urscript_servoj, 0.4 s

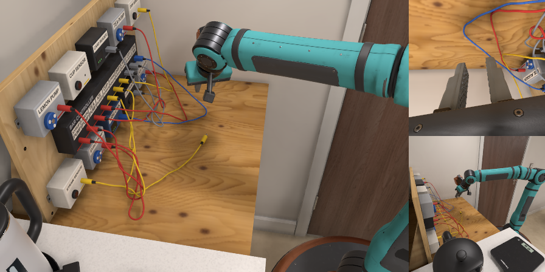R joints 44 -13 111 -27 58 53, 401 -450 162, 3 -56 -83, 100 5 0, 24. Camera 555 428 738, -13 -75 -65, -98 18 -1
servoj([0.7726, -0.2187, 1.9303, -0.4631, 1.0183, 0.9166])
rq_move(199)

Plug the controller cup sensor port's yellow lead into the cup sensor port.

servoj([0.6629, -0.1795, 1.9556, -0.5507, 1.1845, 1.3367])
